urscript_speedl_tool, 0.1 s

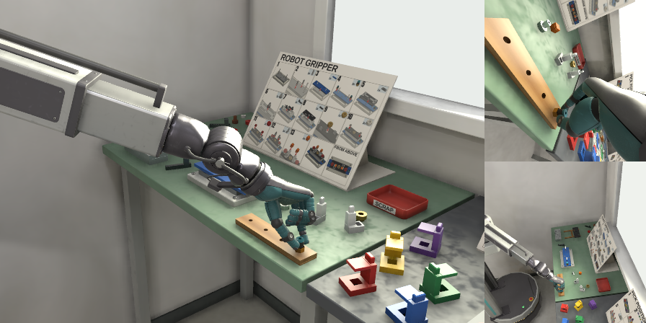R 107 494 819, 31 86 -40, 79 0 61, 0, tips 15 37 122, 16 61 122, 7 32 77, -8 29 69, -16 30 60. Base. Camera 529, 0 38 93, 100 0 0

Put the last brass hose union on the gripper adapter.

speedl(in_tool([-0.028, -0.002, -0.051, 0.00, 0.00, 0.00]), a=5)
rq_move(253)
set_thumb([0.004, 0.015, -0.005])
set_index([0.000, 0.000, 0.000])
set_middle([-0.001, -0.003, -0.012])
set_ring([0.001, 0.002, -0.012])
set_little([-0.003, 0.007, -0.015])
set_base([0.000, 0.000, 0.00])
